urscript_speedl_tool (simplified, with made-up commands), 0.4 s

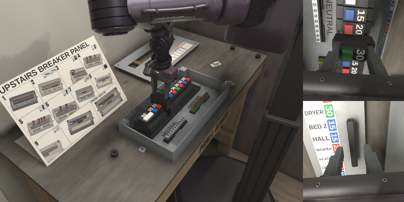R 40 672 1226, 0 100 0, -81 0 59, 34. L 27 623 772, -1 100 -1, -81 0 59, 43. Base. Camera 1572, -1 65 76, 100 1 0

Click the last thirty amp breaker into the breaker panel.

right: speedl(in_tool([0.000, 0.000, 0.000, 0.00, 0.00, 0.00]), a=5)
right: rq_move(175)
left: speedl(in_tool([0.002, 0.001, 0.023, 0.00, 0.00, 0.00]), a=5)
left: rq_move(177)
set_base([0.000, 0.000, 0.000])
